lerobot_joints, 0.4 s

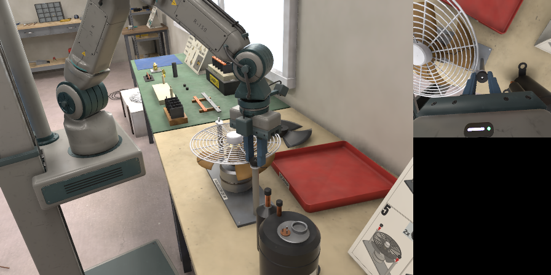R joints 58 31 2 98 -1 50 -68, 354 -437 174, 1 0 -100, 23 -97 0, 25. Torso joints 514. Camera -35 -970 560, 40 80 -44, 87 -48 -8
{"j1.pos": 57.6, "j2.pos": 31.2, "j3.pos": 1.9, "j4.pos": 97.9, "j5.pos": -1.0, "j6.pos": 50.5, "j7.pos": -68.4, "grip.pos": 22, "t1.pos": 514.0}

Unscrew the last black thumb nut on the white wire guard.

{"j1.pos": 67.9, "j2.pos": 31.9, "j3.pos": 15.5, "j4.pos": 98.2, "j5.pos": -10.1, "j6.pos": 51.2, "j7.pos": -119.1, "grip.pos": 13, "t1.pos": 514.0}
